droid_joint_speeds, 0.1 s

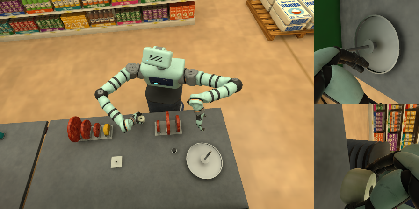R joints 97 56 -86 94 -74 113 -22, 418 -105 876, -25 59 -77, -92 -39 -1, 53, tips 14 8 105, 20 76 107, 6 71 105. L joints 114 94 -75 125 132 -129 80, 437 345 1037, -28 53 -80, -93 6 36, 75, tips 13 4 104, 20 -83 106, 5 -83 105. Torso joints 154. Base. Camera 935 207 2051, -49 -16 -86, -21 98 -6

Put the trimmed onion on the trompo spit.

[0.34, 0.21, 0.22, -0.06, 0.19, 0.33, 0.23, 0.54, 0.000, 0.000, 0.000, 0.000, 0.000, 0.000, 0.000, 0.000, 0.000, 0.00, 0.00, 0.00, 0.00, 0.00, 0.00, 0.00, 0.07, 0.000, 0.000, 0.000, 0.000, 0.000, 0.000, 0.000, 0.000, 0.000, 0.000, 0.000, 0.000, 0.00]
